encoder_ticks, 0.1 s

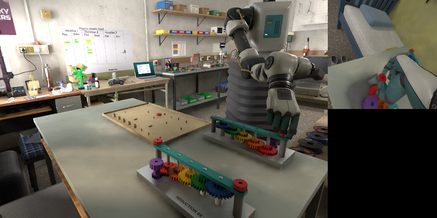R joints 40 -6 62 -17 -66 18, 652 -207 906, 0 -2 -100, 97 -25 0, 10, tips 18 30 107, 18 64 109, 6 45 71, -10 42 62, -21 40 56. Torso joints 405. Base. Camera 1184 -528 1160, -95 -4 -30, -4 100 -3
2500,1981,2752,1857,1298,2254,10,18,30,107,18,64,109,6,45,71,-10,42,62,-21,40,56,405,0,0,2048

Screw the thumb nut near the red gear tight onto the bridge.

2501,1979,2749,1856,1299,2256,13,20,27,106,17,67,108,6,45,70,-10,42,62,-21,41,55,405,0,0,2048
